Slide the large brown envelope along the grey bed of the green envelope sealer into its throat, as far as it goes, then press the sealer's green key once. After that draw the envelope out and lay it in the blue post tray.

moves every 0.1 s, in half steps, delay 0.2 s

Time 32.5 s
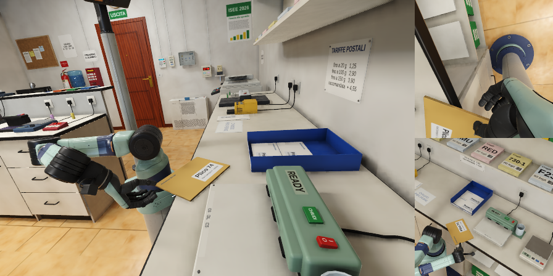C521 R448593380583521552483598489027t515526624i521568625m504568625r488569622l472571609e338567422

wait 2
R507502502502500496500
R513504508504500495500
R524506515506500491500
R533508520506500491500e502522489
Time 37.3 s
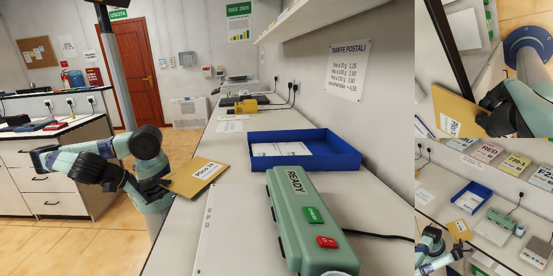C521 R459594387584508553498599488000t516538624i522553626m505552625r488551621l473550609e339575421

R498468504479496456500i497477489m500492497r500499500l499500500e508572557
R498470501480498457500e507544552
R498474497485502464500e504520552
R493482488488510474500e501504554
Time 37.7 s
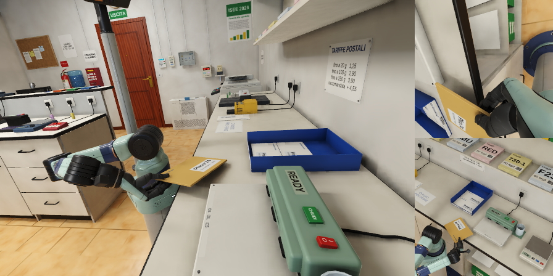C521 R459587388584493554523594476000t516537624i521553626m505551625r488550621l473549608e340590432

R487488477492522483500e502494562
R483494468496534491500e504492572
R480498460499544496500e506492581
R479500456500550497500e510490583
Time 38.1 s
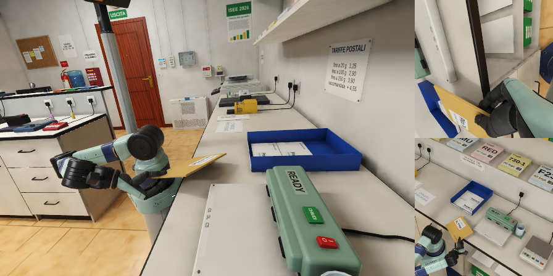C521 R458585385586487550532590469000t516537624i521552626m505551625r488550621l473549608e340591438

R481500455503552500500e509484578
R485500456501550502500e509474571
R487500460505548506500e506454558
R492502466508546514500e501424544
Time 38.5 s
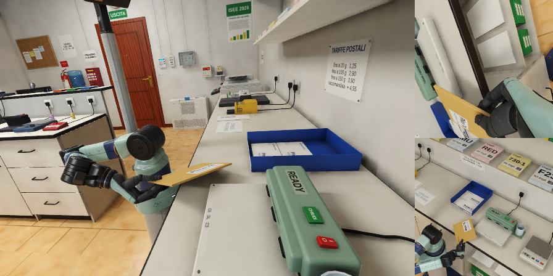C521 R455585378596486526523589461000t516537624i521552626m505551625r488550621l473549608e341589450

R494502469513542520500e498392527
R496500475516538528500t503537480m500493497e499362508
R497496477520534530500e502340493
R501492479523532533500e512328483
